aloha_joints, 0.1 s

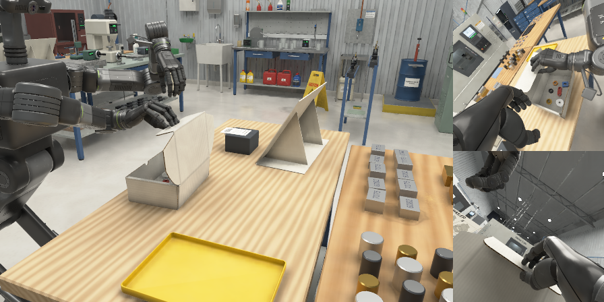R joints 100 16 -114 114 -10 -99 112, 545 7 224, 90 3 -44, 44 2 90, 11, tips 15 31 125, 23 57 127, 3 59 125, -13 56 124, -27 49 109. L joints 80 45 -37 109 83 -99 15, 450 186 282, 0 0 -100, -75 66 0, 50, tips 14 -14 124, 21 -79 125, 4 -79 125, -12 -80 121, -27 -82 109. Torso joints 283. Base. Camera 984 -952 538, -25 90 -36, 96 27 1
[1.397, 0.783, -0.647, 1.897, 1.457, -1.724, 0.253, 0.52, 0.014, -0.014, 0.124, 0.021, -0.079, 0.125, 0.004, -0.079, 0.125, -0.012, -0.080, 0.121, -0.027, -0.082, 0.109, 1.751, 0.275, -1.992, 1.997, -0.176, -1.732, 1.948, 0.12, 0.015, 0.031, 0.125, 0.023, 0.057, 0.127, 0.003, 0.059, 0.125, -0.013, 0.056, 0.124, -0.027, 0.049, 0.109, 0.283, 0.000, 0.000, 0.000]

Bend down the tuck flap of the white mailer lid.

[1.397, 0.783, -0.647, 1.897, 1.457, -1.724, 0.253, 0.52, 0.015, -0.014, 0.124, 0.021, -0.079, 0.125, 0.004, -0.079, 0.125, -0.012, -0.080, 0.121, -0.027, -0.082, 0.109, 1.818, 0.315, -1.869, 2.033, 0.103, -1.638, 1.870, 0.00, 0.015, 0.034, 0.124, 0.023, 0.055, 0.126, 0.003, 0.057, 0.124, -0.012, 0.055, 0.123, -0.027, 0.052, 0.109, 0.283, 0.000, 0.000, 0.000]
